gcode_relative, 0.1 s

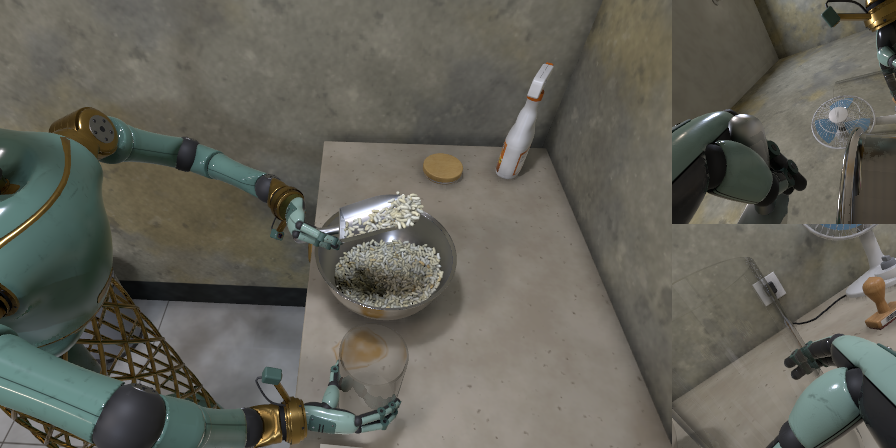R 561 -102 66, 58 79 -20, 81 -59 1, 81, tips 13 -18 99, 18 89 103, 3 88 106. L 497 94 176, 90 -37 -21, 17 77 -62, 0, tips 12 -44 100, 17 -33 102, 4 -40 104. Camera 522 -409 771, -3 68 -73, 100 5 0

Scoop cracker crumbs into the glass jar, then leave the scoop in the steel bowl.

T1 G91 G1 X0.0 Y0.0 Z0.0 A0.0 B0.0 C0.0 S78.7
T2 G91 G1 X-2.7 Y-2.8 Z1.1 A-0.1 B1.5 C-0.9 S0.0
